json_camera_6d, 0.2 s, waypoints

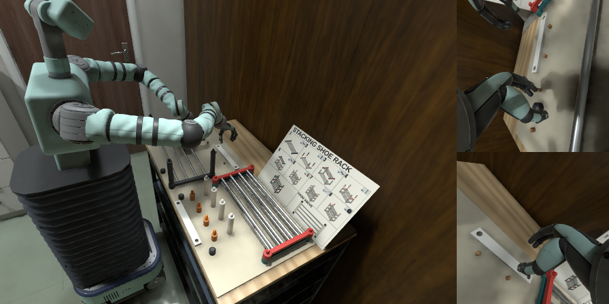R -7 -58 1173, -8 81 59, 87 -23 43, 44, tips 12 11 104, 20 67 105, 6 67 105. L -161 -87 1315, -3 61 79, -99 -12 5, 42, tips 13 -12 104, 20 -67 106, 5 -66 105. Base. Camera 783, 7 -80 -60
{"right": {"position": [-0.007, -0.058, 1.173], "rotation": [-0.479, -0.548, 0.686, 0.874, -0.227, 0.429], "gripper": 0.044, "thumb": [0.012, 0.011, 0.104], "index": [0.020, 0.067, 0.105], "middle": [0.006, 0.067, 0.105]}, "left": {"position": [-0.161, -0.087, 1.315], "rotation": [-0.130, 0.785, -0.606, -0.991, -0.124, 0.053], "gripper": 0.042, "thumb": [0.013, -0.012, 0.104], "index": [0.020, -0.067, 0.106], "middle": [0.005, -0.066, 0.105]}, "base": [0.000, 0.000, 0.000]}

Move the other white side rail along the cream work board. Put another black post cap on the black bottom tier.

{"right": {"position": [-0.005, -0.024, 1.209], "rotation": [-0.478, -0.551, 0.685, 0.876, -0.237, 0.421], "gripper": 0.044, "thumb": [0.012, 0.011, 0.104], "index": [0.020, 0.067, 0.105], "middle": [0.006, 0.067, 0.105]}, "left": {"position": [-0.149, -0.098, 1.334], "rotation": [-0.086, 0.794, -0.602, -0.995, -0.095, 0.017], "gripper": 0.043, "thumb": [0.013, -0.011, 0.104], "index": [0.020, -0.067, 0.106], "middle": [0.005, -0.067, 0.105]}, "base": [0.000, 0.000, 0.000]}
